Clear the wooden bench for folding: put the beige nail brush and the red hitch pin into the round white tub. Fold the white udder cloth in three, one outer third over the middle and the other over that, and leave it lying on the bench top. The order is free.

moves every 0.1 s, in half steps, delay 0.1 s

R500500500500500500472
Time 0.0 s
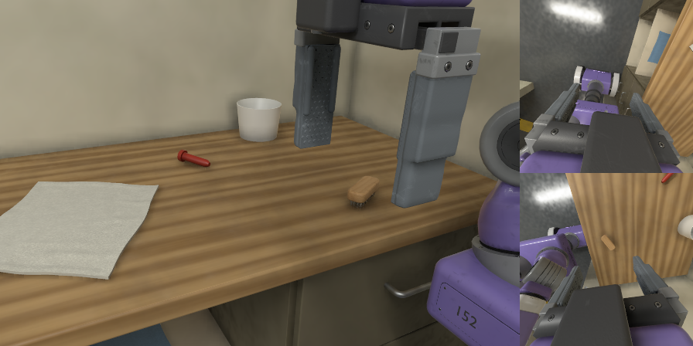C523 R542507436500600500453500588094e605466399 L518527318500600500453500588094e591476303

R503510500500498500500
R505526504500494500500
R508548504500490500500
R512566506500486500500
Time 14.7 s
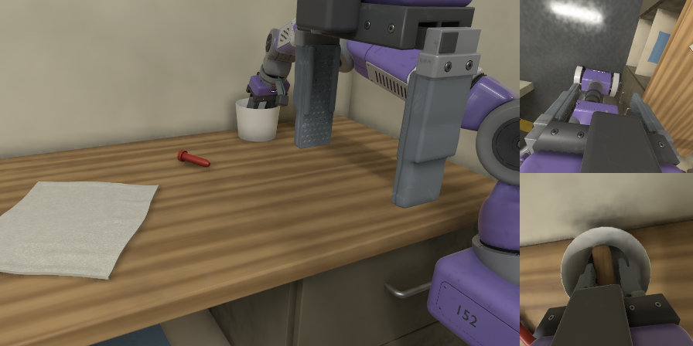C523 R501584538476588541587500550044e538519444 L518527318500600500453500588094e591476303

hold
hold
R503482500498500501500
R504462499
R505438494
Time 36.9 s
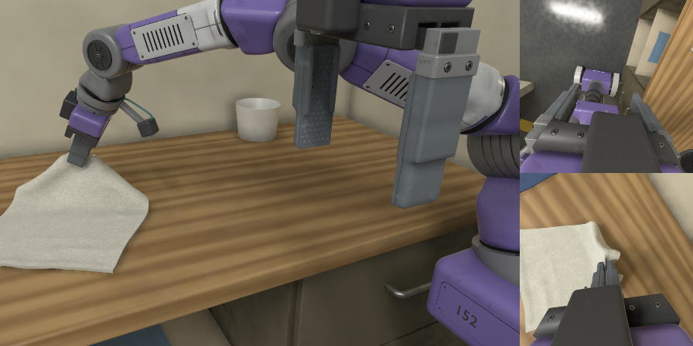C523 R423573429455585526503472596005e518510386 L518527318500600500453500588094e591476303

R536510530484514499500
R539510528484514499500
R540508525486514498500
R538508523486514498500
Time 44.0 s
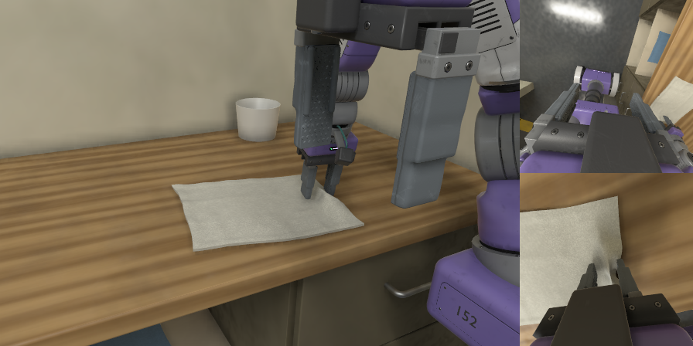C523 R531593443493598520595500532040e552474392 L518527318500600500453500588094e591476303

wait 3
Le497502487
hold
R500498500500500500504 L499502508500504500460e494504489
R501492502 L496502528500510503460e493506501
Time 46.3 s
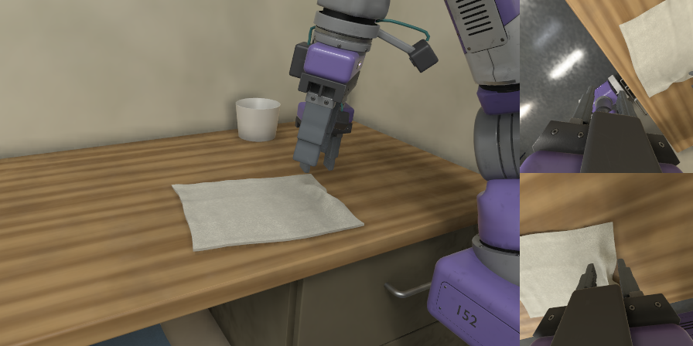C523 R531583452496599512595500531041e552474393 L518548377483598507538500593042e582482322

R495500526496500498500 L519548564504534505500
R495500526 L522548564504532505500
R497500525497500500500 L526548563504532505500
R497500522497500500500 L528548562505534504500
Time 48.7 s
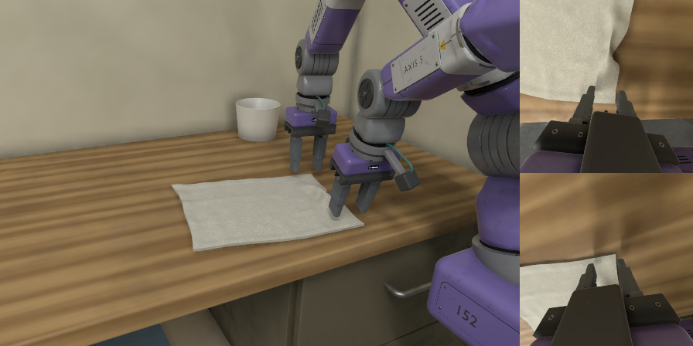C523 R528590466499600504595500531041e544482410 L542590421491595530595500531042e569501340

R497514500 L499514498
R497514500 L499514498
R500514500 L500512500
R500512500 L500508500
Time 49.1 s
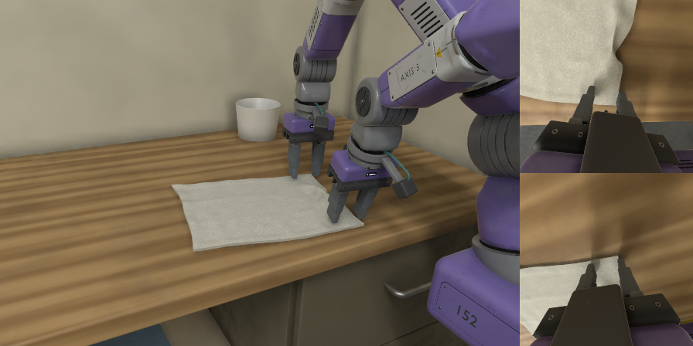C523 R527593466499600504595500531041e542484410 L541593421491595530595500531042e569503340

R500508500 L500506500
R500504500 L500504500
hold
hold
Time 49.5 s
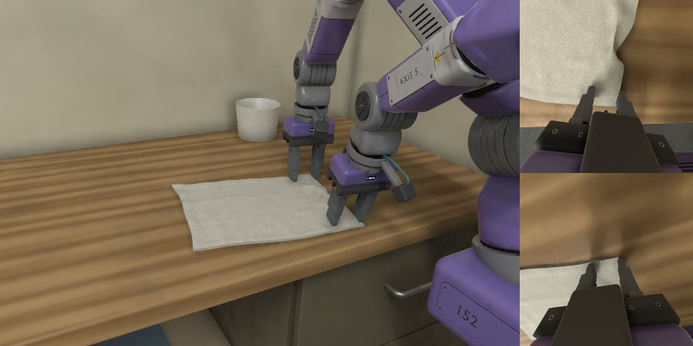C523 R527595466498600504595500531041e541485411 L541594421491595530595500531042e568503341

R500504500499500498497 L500502500500500500497
hold
hold
R500502500500500500497
hold
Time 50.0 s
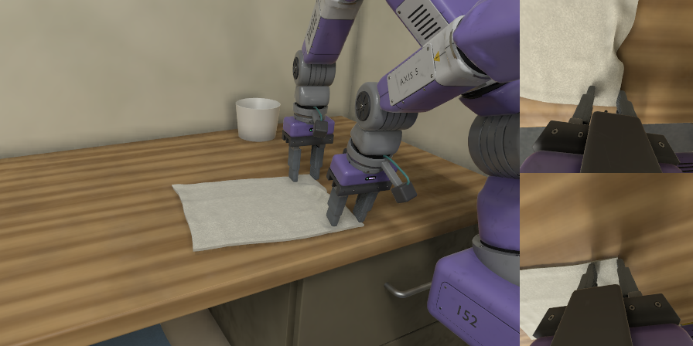C523 R527595466499600503595500531038e541485411 L541594421490595530595500531042e568503341

R500504500500500500497 L500502500500500500497
hold
R500502500500500500497 L498502501500500500497
hold
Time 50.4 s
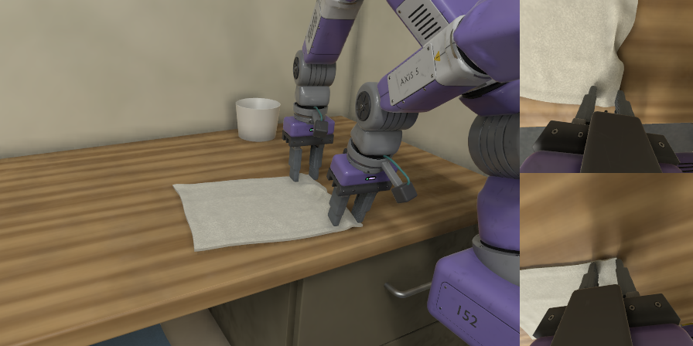C523 R527595466499600503595500531034e541485411 L541594421490595530595500531036e568503341

R500504500502500499497 L501502502500500500497
hold
R500502500500500500497 L500502500500500500497
hold
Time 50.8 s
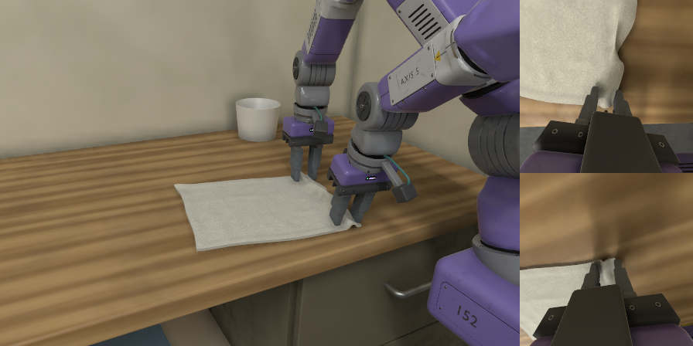C523 R527595466499600504595500531029e541485411 L541594421490595530595500531030e569503341

R501504502500502500497 L498502501499500498497
hold
R500502500499500498497 L501502502500500500497
hold
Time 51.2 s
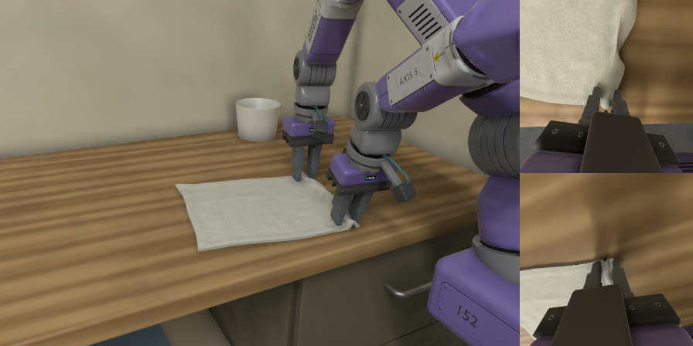C523 R527595466498600504595500531023e541485411 L541594421491595529595500531025e568503341

R500504500500500500497 L500502500500500500497
hold
R500502500500500500497 L498502501500500500497
hold
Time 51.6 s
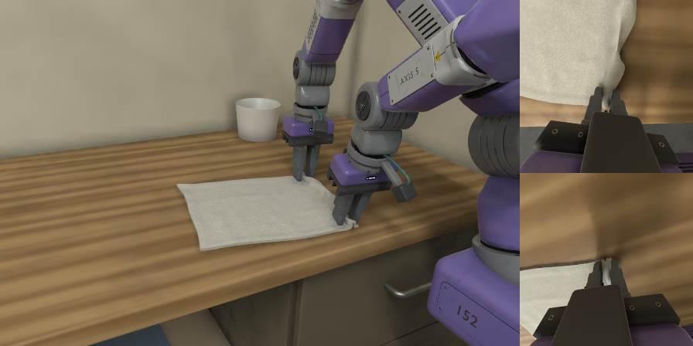C523 R527595466499600503595500531018e541485411 L541594421490595529595500531019e568503341

R500504500500500500497 L500502500500500500497
hold
R500502500500500500497 L500502500500500500497
hold
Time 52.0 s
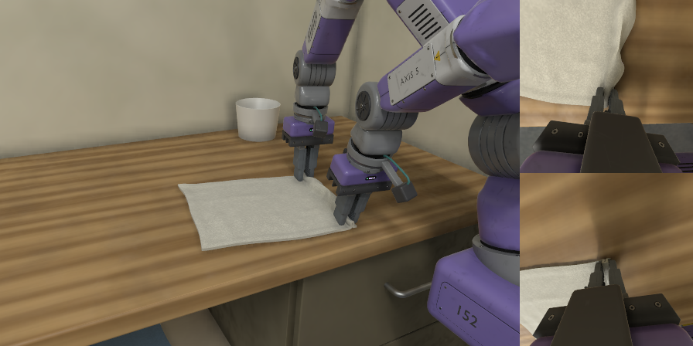C523 R527595466498600503595501531013e541485411 L541594421490595529595500531013e569503341

R501504502502500499497 L500502503500500500497
hold
hold
L500502500
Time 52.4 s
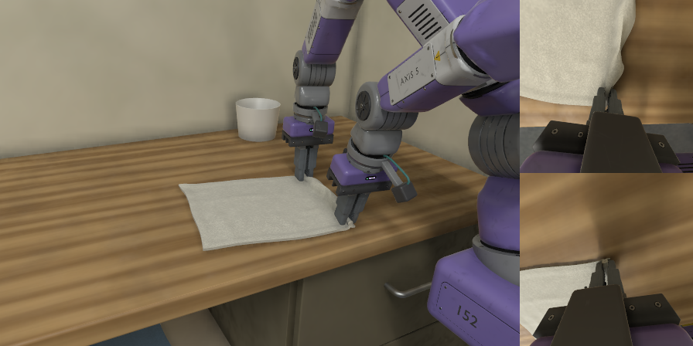C523 R527595466499600504595500531010e541485411 L541594421490595529595500531009e569503341

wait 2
R500502500499500498497 L501502502500502500497
R500502500499500498505 L500502500500502500505
hold
L498500501499500498505
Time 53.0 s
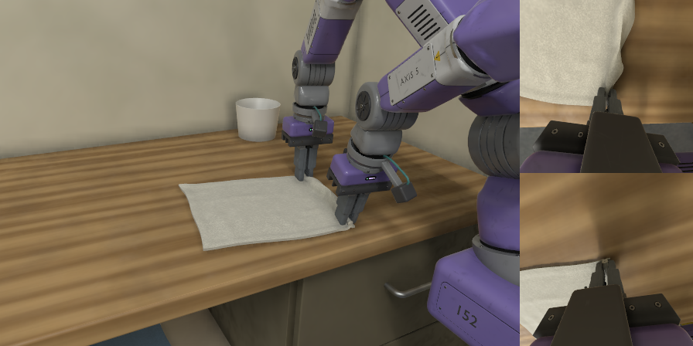C523 R527595466499600503595500531009e541485411 L541594421490595530595500530008e568503341

R500496500502500496505 L498494501502500496500
R498486501504500492500 L497486500504500492500
R493474501506500488500 L495474496506500488500
R490466500508500484500 L494466495508500484500
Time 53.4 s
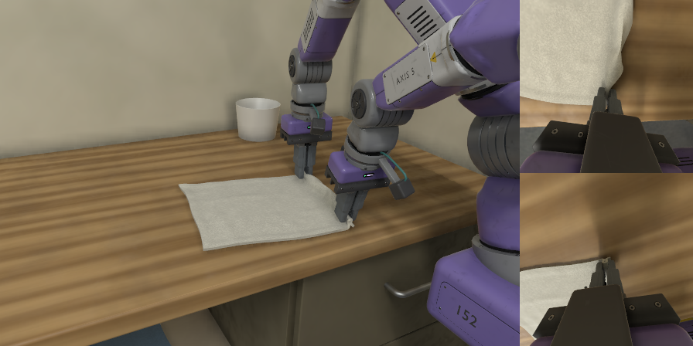C523 R527593466503600505595496531009e540485409 L541592420494595531595496530008e567504339

R487466500509500483500 L489466493509498483500
R484468499508500481500 L485470494509498483500
R480472498507500482500 L482474493511500481500
R476474496507500482500 L479476493511500481500
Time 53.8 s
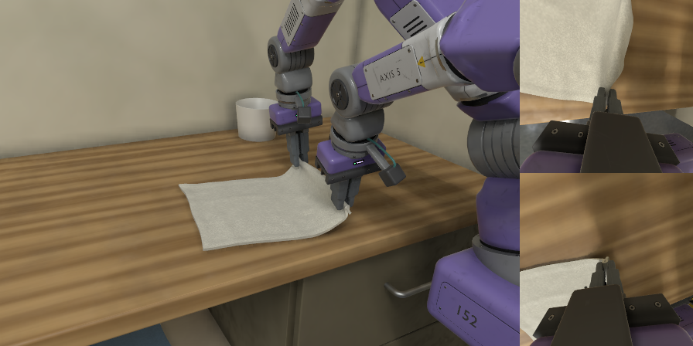C523 R523585466516598511593481530009e535487400 L538585419506593537594482530008e564506333

R474476492507500482500 L475478491512498483500
R474482492508500481500 L474482490512498483500
R472490494507500482500 L473488491512498486500
R469498493507498482500 L471496492512498486500
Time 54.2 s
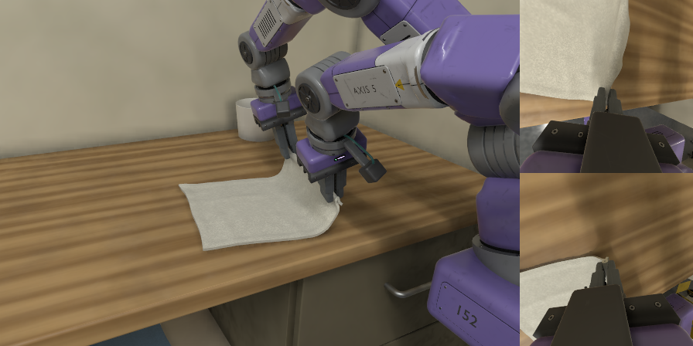C523 R518581464529594516590467529009e529493393 L533580417517587546590467529008e559512327

R471502492508498484500 L471500492513496485500
R471502492508500484500 L471502489512496483500
R470498490507500482500 L470500488512496483500
R470500490507498482500 L471500492513496485500
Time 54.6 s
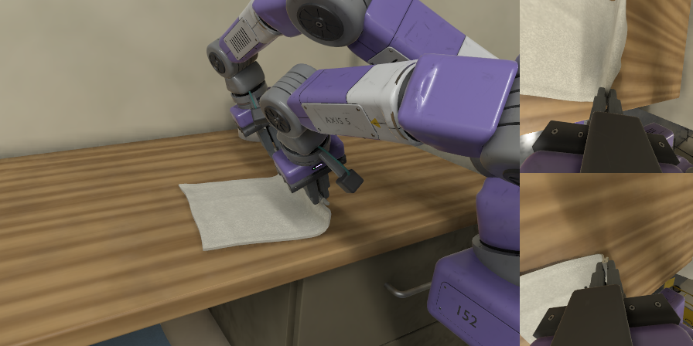C523 R512580462541589521585454527008e523501389 L527580415525580554585454527008e556520324

R471502492508498484500 L471502492512496486500
R474502492508500484500 L473504491512496486500
R475506494506500485500 L474506490512494486500
R476512496505498484500e478552497 L477512490513494485500
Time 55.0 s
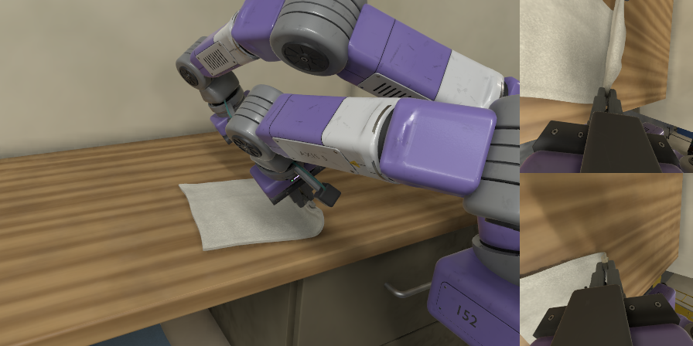C523 R505581460552582526578443525008e518510387 L520581413532571563578443525008e553529323

R478518494507498482500e479556499 L478516492513496485500
R479522496508498484500 L477520493511496484500
R479524496508498484505 L478524494508496484505
R479526496505500484500 L481524495509496485500
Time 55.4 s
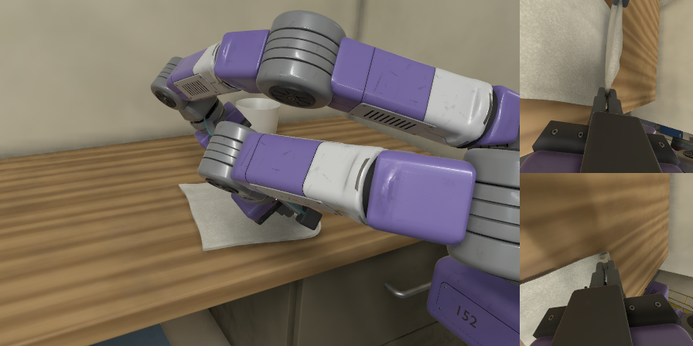C523 R501585459561573531570432523008e514521387 L515584412537561570570432522008e552538324

R485526497503500488500 L486522495507496489500
R492520499502500493500 L490518497504498492500
R497510500502500496500
L500502500
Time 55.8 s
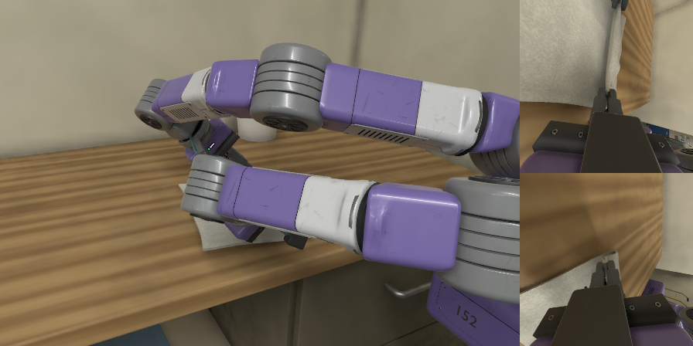C523 R498589457567567532564426521008e512530390 L513589411540555573564426520008e553546330

R501500502 L499500498500500500505
hold
hold
hold
R504500502 L506498501
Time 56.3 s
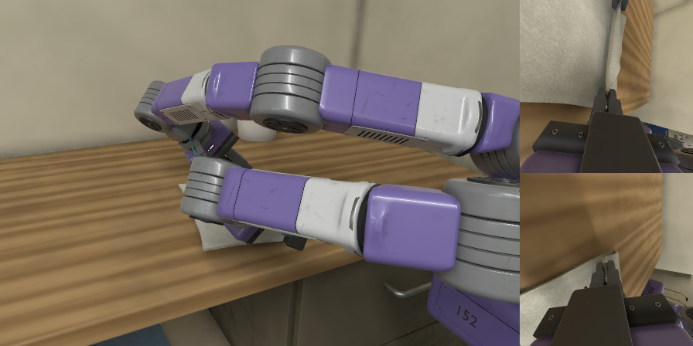C523 R498590458567566532563425521008e512531390 L513589411541555573564426520008e553547331

R510498503 L510498503
R512498506 L511500501
R511498504 L511500501
R505498504
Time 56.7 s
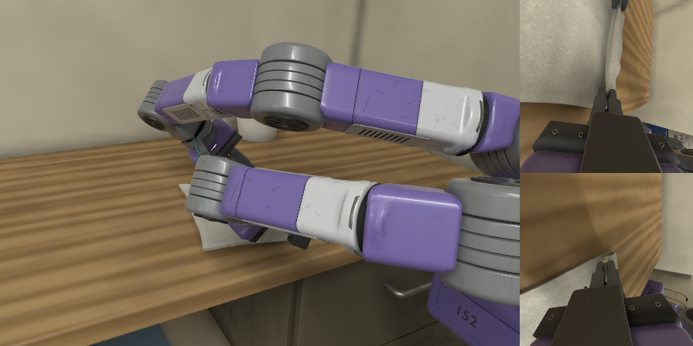C523 R500589458567566532563426521008e512530389 L514589411540555573564426520008e553546328

hold
hold
hold
R501500502501500502520 L502500499500500500521
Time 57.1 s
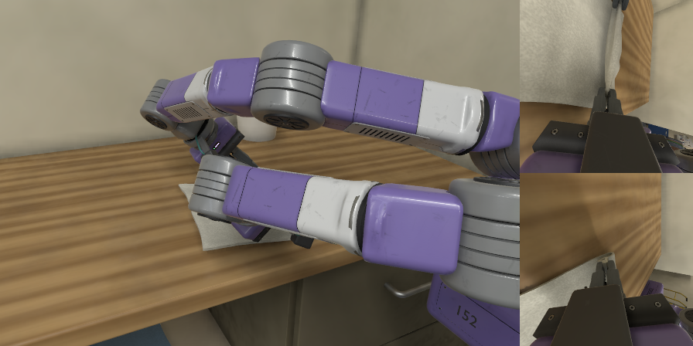C523 R500589459567566532563426521008e512529389 L515588412540555573564426520008e552545327

hold
L499498498
hold
hold
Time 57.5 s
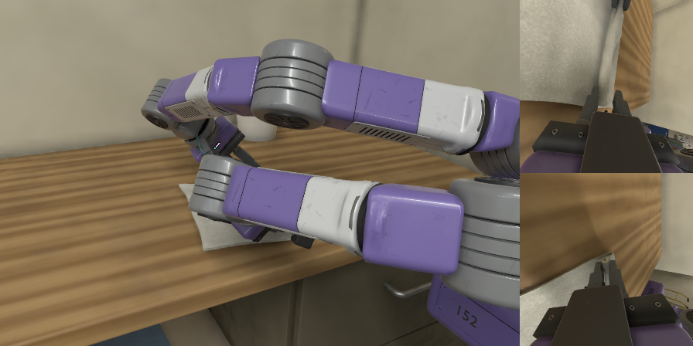C523 R500589459567567533564426520021e512529389 L515588411540555573564426520029e552545326

R499500498
hold
R500498500
L500498500
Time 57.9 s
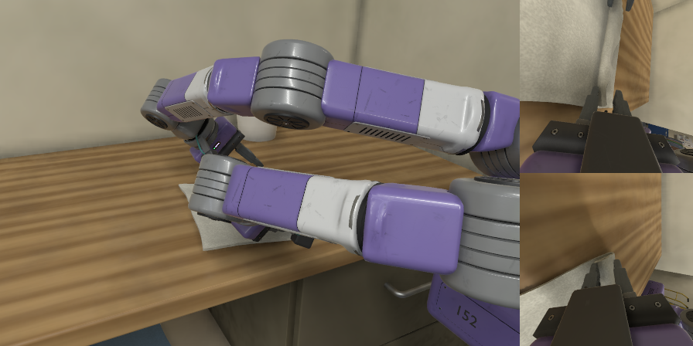C523 R500589459567567533564426520028e512529389 L515588411541555573564426520029e552545326

R500496500 L500496500
L500496500
R498498501
hold
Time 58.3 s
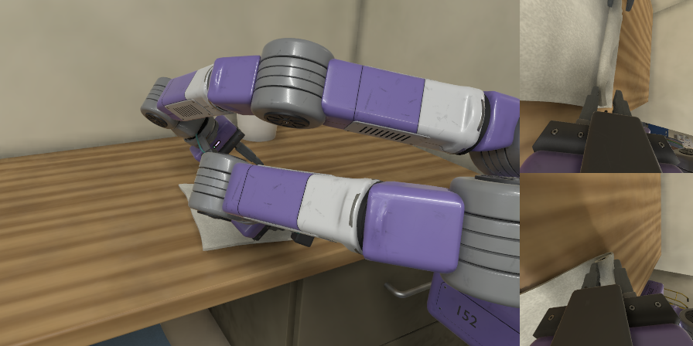C523 R500588459567567533564426520028e512529389 L515588411540555573564426520029e552545326

hold
L500498500
hold
hold
hold
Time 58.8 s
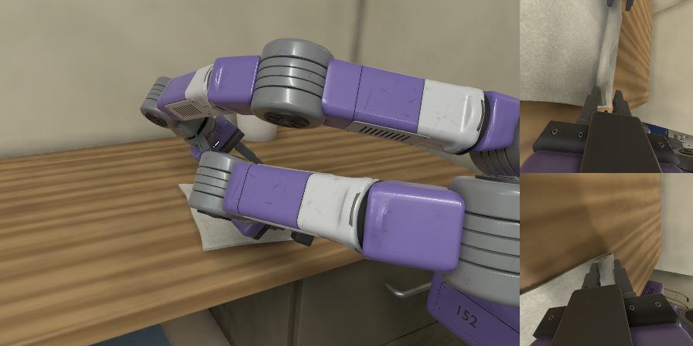C523 R500588459567567533564426520028e512529389 L515587411540555573564426520029e552544326

R492494496498500501500 L492496496500500503500
R482490493498500507500 L484492492498498507500
R473484491495500514500 L475486487497498512500
R467480490493500518500 L469482483496498518500
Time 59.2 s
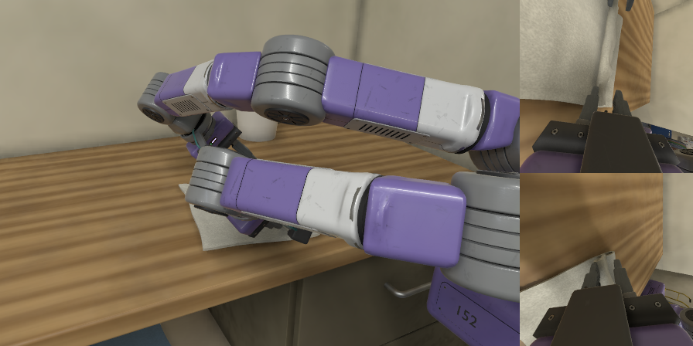C523 R498587458565569532566428521028e512528389 L513586410538557573566428522029e552544326

R467480490495500519500 L470480480496498521500
R471480492493500521500 L475482481497498522500
R475480491493500521500 L478482482497498522500
R481482492493500521500 L482484483496498521500
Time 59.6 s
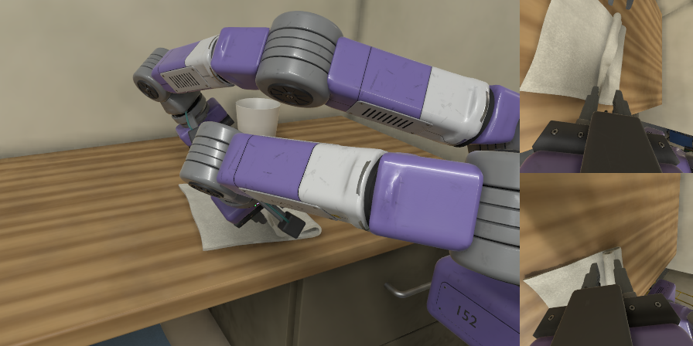C523 R491582456554580528576440525028e514521391 L507582406527564572576440524029e552538323

R486486495495500516500 L487488487498498517500
R492490499497500512500 L494492492497498512500
R494496499 L496496495498500507500
L499498498
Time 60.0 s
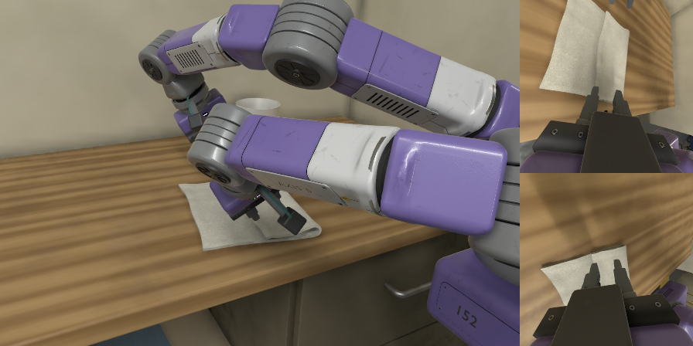C523 R488579455544586525582450526028e516515390 L504580404519568570582450527029e552532317

R500500500
hold
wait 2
R493500498496500505513 L493502501498500504513
R485502497496500511500 L486504498495500509500
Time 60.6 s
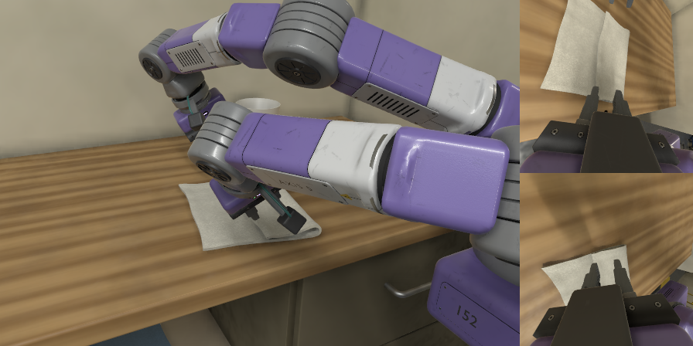C523 R488579455544586525582450526028e516515390 L504580404519569570583450526029e552532317

R479502496492500516500 L480504498491502515500
R474504492490502520500e506488505 L474504495488504520500
R468504492490502523500 L471504495486504521500
R467506490490500523500 L469502496486502521500
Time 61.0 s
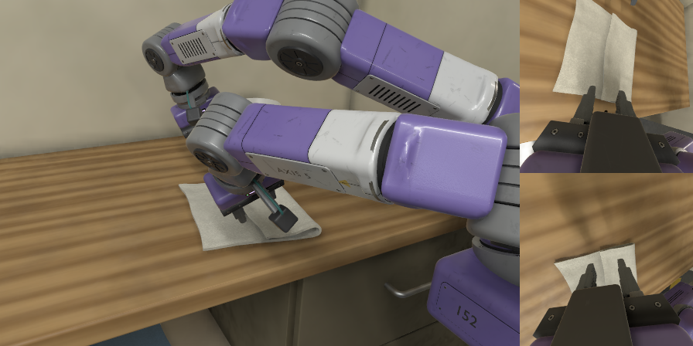C523 R484580454535592520588461528041e517512392 L500581403513575565588461528042e553530320

R470506490490500523500 L470502498484502522500
R473508491490502523500 L472504496484502522500
R471508492490502523500 L472506496486500521500
R471514492489500521500 L470510498486500521500
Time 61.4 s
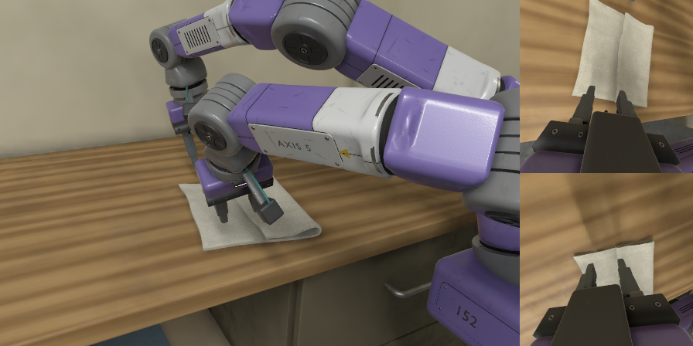C523 R477581452518597513593479530041e519508393 L494581402501583556593479529042e554528325

R472528494490500520500 L473524498485500519500
R476540496492500519500 L479538499488500517500
R482538496494500515500 L482536499490500513500
R489528496497500510500 L486526498493500508500
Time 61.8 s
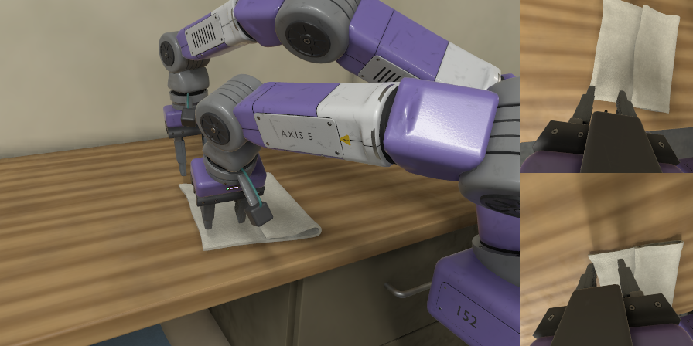C523 R471587450503600505595495531041e520507396 L488586402489587548595495531042e555528329

R496522498498500504500 L493520501496500505500
R499520498 L497520500
R500518500 L498516501
R500514500 L498514501
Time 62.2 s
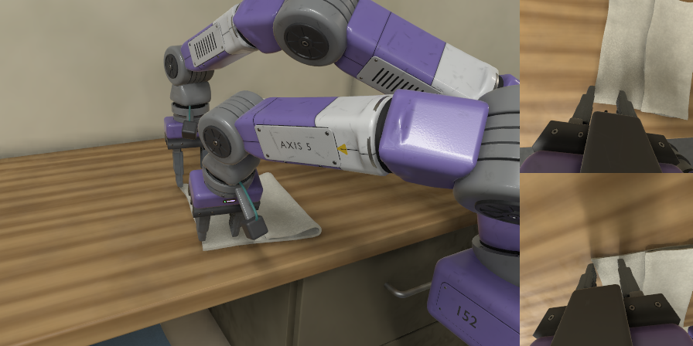C523 R470592449499600503595500531041e519509397 L486591402485588545595500531042e555530331

R500510500 L498510501
R500506500 L500506500
R500504500
L500504500
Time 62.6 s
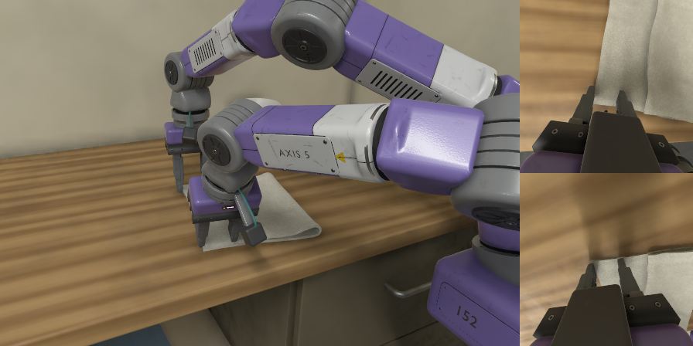C523 R470595450499600503595500531041e519510397 L486593402485588545595500531042e554531332

hold
hold
R499502498500500500497 L500502500500500500497
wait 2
R500502500500500500497
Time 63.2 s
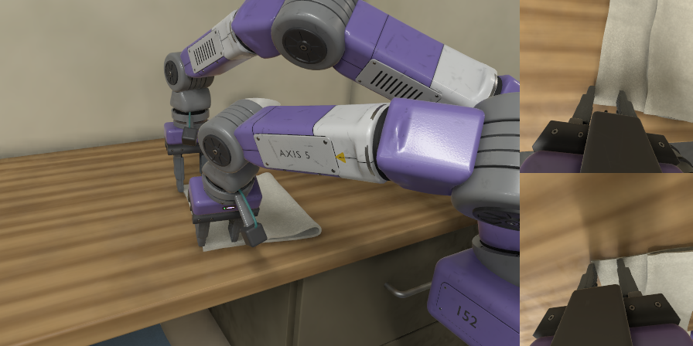C523 R470595449499600503595500531038e519510397 L486593402485588545595500531042e554531331

hold
R500502500500500500497 L500504500500500500497
hold
R500502500500500500497 L500502500499500498497
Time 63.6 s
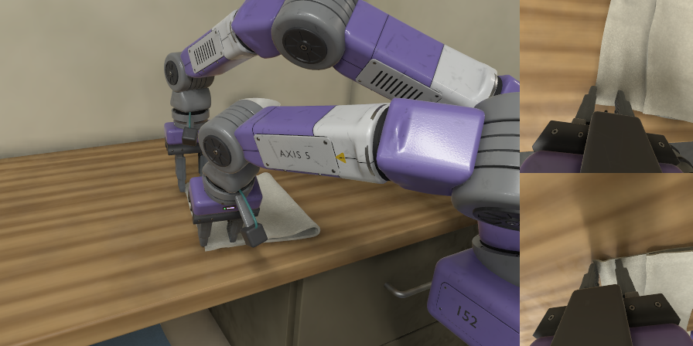C523 R470595449499600504595500531033e519510397 L486593402485588545595500531036e554531331

hold
R499502498500500500497 L498504501500500500497
hold
R500504500500500500497 L500502500500500500497
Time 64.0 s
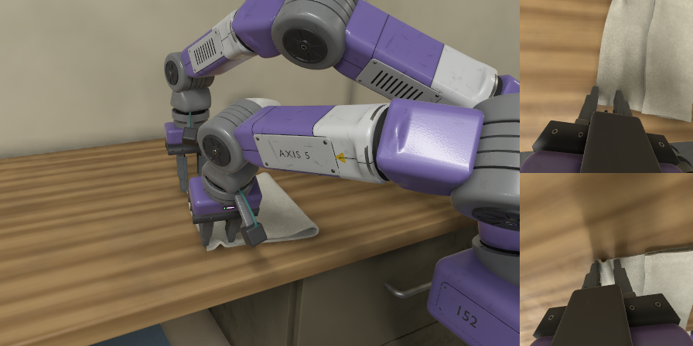C523 R470595449499600504595500531027e519509397 L486593402486588545595500531030e554531332

hold
R498502501500500500497 L498504501500500500497
hold
R498504501500500500497 L500502500500500500497
